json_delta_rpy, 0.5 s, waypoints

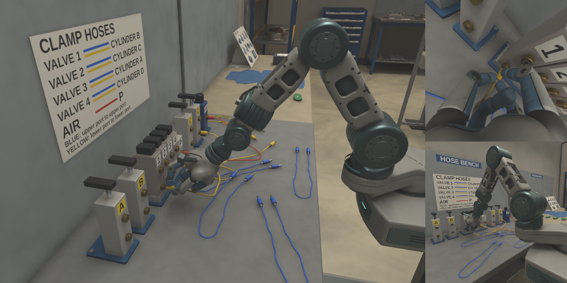R 693 124 56, 67 3 -75, 4 -100 0, 3, tips 0 -12 159, 27 0 159, 0 10 157, 23 0 99. Base. Camera 407 831 606, 22 -86 -46, -97 -24 -1

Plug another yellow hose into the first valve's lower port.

{"arm": {"position": {"x": 1.7, "y": -0.2, "z": -0.1}, "rotation": {"roll": 0.0, "pitch": -0.1, "yaw": 0.0}, "grip": 0.00, "thumb": {"thumb_x": 0.0, "thumb_y": 14.8, "thumb_z": -7.1}, "index": {"index_x": -0.5, "index_y": 0.0, "index_z": 0.0}, "middle": {"middle_x": 0.0, "middle_y": -14.1, "middle_z": -8.0}, "ring": {"ring_x": 0.0, "ring_y": 0.0, "ring_z": 0.3}}}
